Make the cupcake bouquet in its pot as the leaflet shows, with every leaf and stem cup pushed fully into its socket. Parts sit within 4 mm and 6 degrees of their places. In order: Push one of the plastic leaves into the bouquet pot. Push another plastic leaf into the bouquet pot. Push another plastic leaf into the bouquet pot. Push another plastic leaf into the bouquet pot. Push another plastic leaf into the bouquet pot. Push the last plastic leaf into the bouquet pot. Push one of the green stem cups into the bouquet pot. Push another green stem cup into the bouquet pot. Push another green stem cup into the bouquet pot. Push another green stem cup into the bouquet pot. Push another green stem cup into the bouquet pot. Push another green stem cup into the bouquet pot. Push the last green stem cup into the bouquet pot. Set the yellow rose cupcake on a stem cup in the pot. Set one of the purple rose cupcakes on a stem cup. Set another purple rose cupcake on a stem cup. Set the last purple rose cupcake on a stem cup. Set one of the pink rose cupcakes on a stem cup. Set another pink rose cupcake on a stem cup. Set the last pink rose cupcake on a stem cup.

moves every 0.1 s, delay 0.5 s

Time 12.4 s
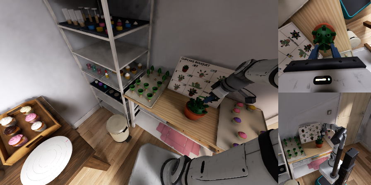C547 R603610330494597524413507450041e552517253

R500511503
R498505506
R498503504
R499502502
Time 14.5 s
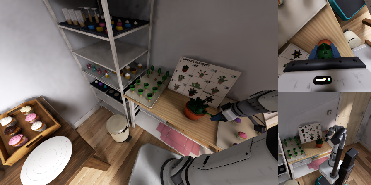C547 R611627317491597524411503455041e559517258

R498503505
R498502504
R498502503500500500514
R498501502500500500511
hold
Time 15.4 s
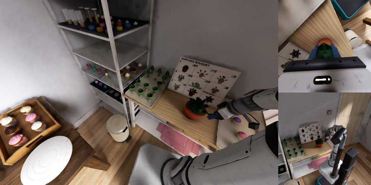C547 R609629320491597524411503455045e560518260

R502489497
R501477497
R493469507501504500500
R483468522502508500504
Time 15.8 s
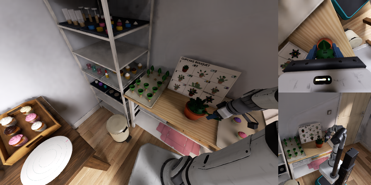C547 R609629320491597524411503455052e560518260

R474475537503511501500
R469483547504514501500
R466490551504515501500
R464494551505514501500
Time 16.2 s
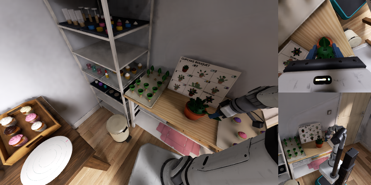C547 R608621321492597525410503457052e555517256

R464497551505514501500
R464498552505514501500
R463500552504513501500
R463502552504513501500
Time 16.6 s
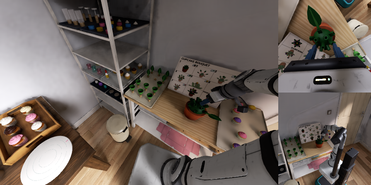C547 R595613339497595530403504476056e552517254

R464503551505513501500
R465504551505513501500
R465505551504512501500
R464507552504512501500
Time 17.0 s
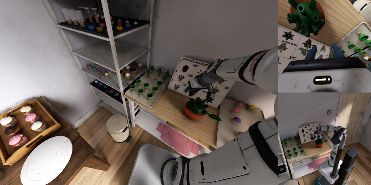C547 R579612361503593536400505496056e553517262

R465508552505513501500
R466509552505513501500
R466510552504513501500
R466512552504513500500
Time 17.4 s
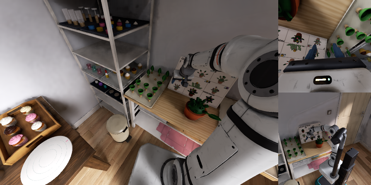C547 R563613383509591540401503516056e552520277

R467514550504513500500
R467515550504512501500
R468516550504510501500
R468518550503508500500
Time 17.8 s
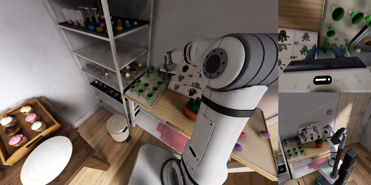C547 R547617405516589543406500535056e546527295

R469521550502505500500
R472525548
R480526539
R488524530
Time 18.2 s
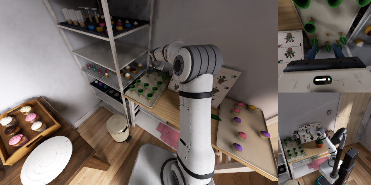C547 R532623426523587543414498551056e537541314

R496520520
R502517512
R503509505
hold
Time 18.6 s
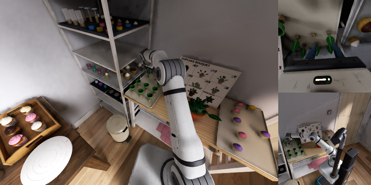C547 R520632445526587543417497555056e529562331

R500500500
hold
R501501500
R503508504
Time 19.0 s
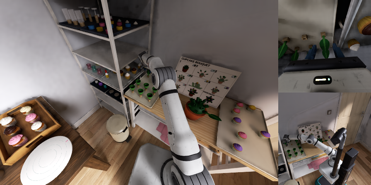C547 R519639452525586543417497555056e528571337

R505516508
R506519510
R505517508500500499460
R503510506501500500460
R501505503501500500460
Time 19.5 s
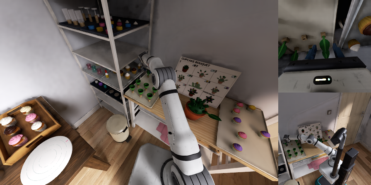C547 R520640452525586544417497555056e529572337

R501501501500500500460
R500500500500500500460
R500500500500500500490
R500500500500500500490
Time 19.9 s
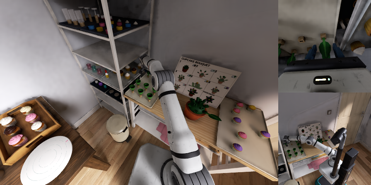C547 R522647455526586543416497555056e529578340

R500500500500500500490
hold
hold
hold
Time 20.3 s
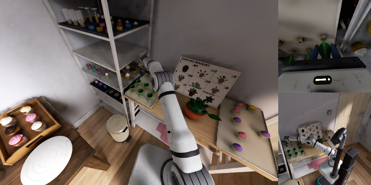C547 R522648456526586544416497555041e529579341

R500489499
R501478498
R502467494498497499500
R504462487496493498500
R507464474491486496500
R509469461486479494500
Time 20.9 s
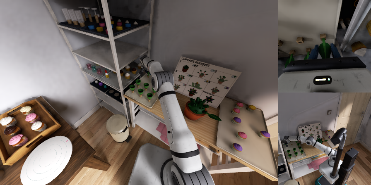C547 R522648456526586544416497555041e529579341

R511476454484476493500
R513480449483476493500
R514483447483475492500
R515485445483475492500
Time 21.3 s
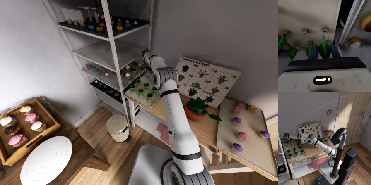C547 R524632450524588541411503545041e531567335

R516487443483475492500
R517489442483475493500
R517491440483475493500
R518493440483475492500
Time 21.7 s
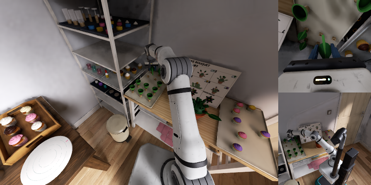C547 R530623429521593528402520507041e536550323

R519495441483475492500
R520498442483475492500
R521499443484475492500
R521500443483476492500
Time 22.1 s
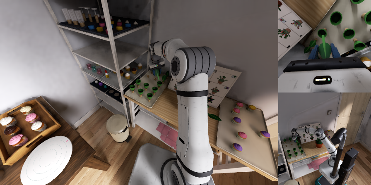C547 R537618404524596514410528465041e539536309

R521502444483476492500
R521505447483475492500
R522507450484475492500
R523509455484476493500
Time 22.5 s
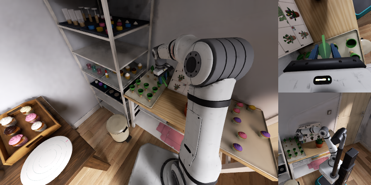C547 R545617382532595504431526433041e541529298

R524512463487480494500
R523513472491486495500
R519511483495493497500
R514508493
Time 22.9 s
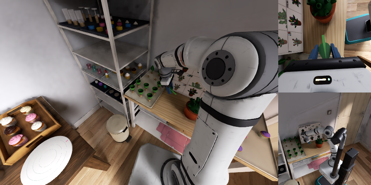C547 R555618359543590496463513408041e543523284

R509505499
R505503499
R503502499500499500500
hold
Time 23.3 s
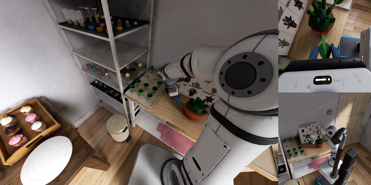C547 R566623344552585493489499401041e545520276

R501500500500500500500
hold
hold
R502501500501500501500
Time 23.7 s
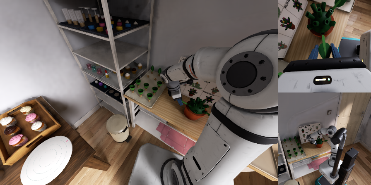C547 R569625343552585493490498401041e546520276

R503502500
R504502500501500501500
R505502499
R506503499
R507503499
R505502500
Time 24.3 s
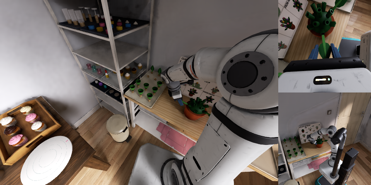C547 R570625343551586494490499401041e547520276

hold
hold
hold
R503502499
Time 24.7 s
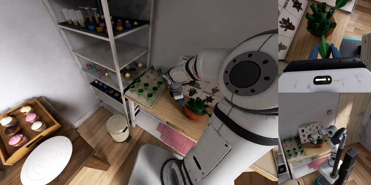C547 R572626343551586494490500401041e547520276

R507504499
R507504499
R506503500
R504502500
R504501500500500500514
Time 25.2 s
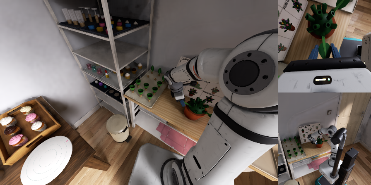C547 R574627343551586494490500401041e548520276

R502500500500500500511
hold
R502501500
hold
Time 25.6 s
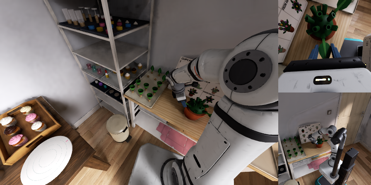C547 R576629343551586494490500401041e548520277

hold
hold
hold
R494490501
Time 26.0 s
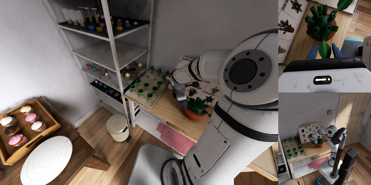C547 R577629343551586494490499401052e548520277

R488479503
R480469507503505501500
R475465512507511503504
R476470518511517505500
R480480524513521506500
R485490531514523506500
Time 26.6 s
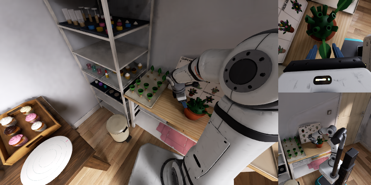C547 R575626343551586494490500401052e548520275

R487497536515524506500
R489502539516524507500
R491505540516524507500
R493507541516523506500
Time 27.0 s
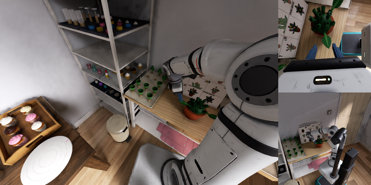C547 R566614348546588496475509404056e547519272

R494510542516523506500
R495512542516523507500
R496512542516524507500
R497513542516524506500
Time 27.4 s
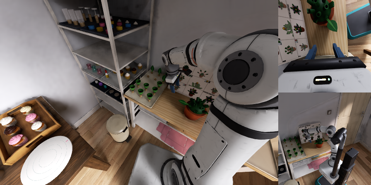C547 R559612363537593501442524422056e546521279

R497514541515523506500
R497515540516523506500
R498515540516523506500
R498515539516523506500
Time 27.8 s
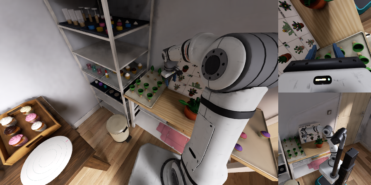C547 R556617383528595512414531459056e546526293

R500516538516524506500
R500516536516523506500
R501517533515522506500
R503519529513518505500
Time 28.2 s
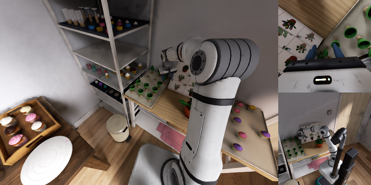C547 R554623401526593524404527500056e546532304

R505520525510513503500
R506519517505507502500
R506516510502502501500
R504509504
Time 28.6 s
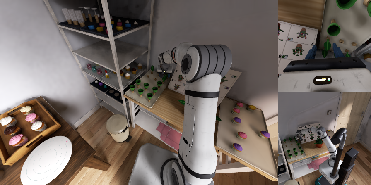C547 R553630418528589535409513538056e545539314

R501503501
hold
hold
R503508504
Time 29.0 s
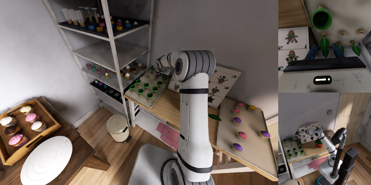C547 R555638427530587540416504554056e545546320

R505516508500500499500
R506519509
R505516507500500500460
R504510504500500500460
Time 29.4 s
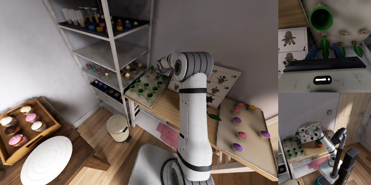C547 R556640428530586541416503554056e545546321

R502505502500500500460
R501501501500500500460
R500500500500500500460
R500500500500500500490
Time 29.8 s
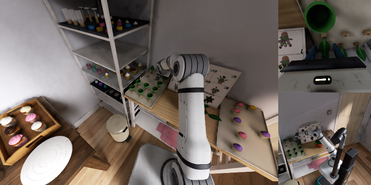C547 R558645430530586541416504554056e546550324

R500500500500500500490
R500500500500500500490
hold
hold
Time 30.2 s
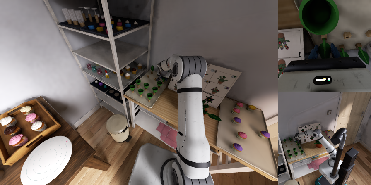C547 R559648432530586540416504554041e546552327

hold
R500490500
R500479500
R501469497498499500500
R503466493495496500500
R506470484489491501500
R509477474482486502500
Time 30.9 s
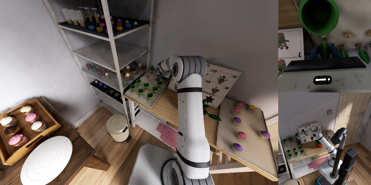C547 R559647432530586540416504554041e546552326

R511483466478482502500
R513486461477481502500
R515488458477482502500
R517490456477482502500
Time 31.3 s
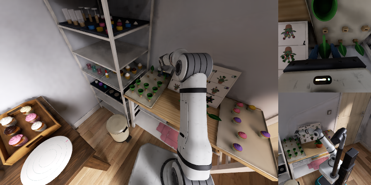C547 R560633428528589535413508548041e548546321

R518491455477482502500
R519491454476482502500
R519493454476482502500
R519494454476482502500
